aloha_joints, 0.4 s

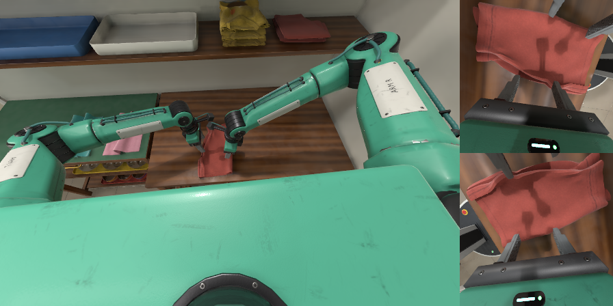R joints 87 22 -122 113 66 -55 24, 451 -37 837, 8 13 -99, 97 -24 5, 66. L joints 63 36 -89 106 70 -72 -19, 495 84 836, -4 -20 -98, -100 0 4, 66. Torso joints 695. Base. Camera 118 -7 1465, 44 -5 -90, -11 -99 0
[1.091, 0.627, -1.548, 1.856, 1.223, -1.251, -0.338, 0.60, 1.525, 0.388, -2.127, 1.980, 1.156, -0.953, 0.415, 0.60, 0.695, 0.000, 0.000, 0.000]

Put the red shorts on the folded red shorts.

[1.098, 0.589, -1.588, 1.892, 1.170, -1.274, -0.369, 0.60, 1.527, 0.407, -2.137, 1.925, 1.262, -0.875, 0.176, 0.60, 0.697, 0.000, 0.000, 0.000]
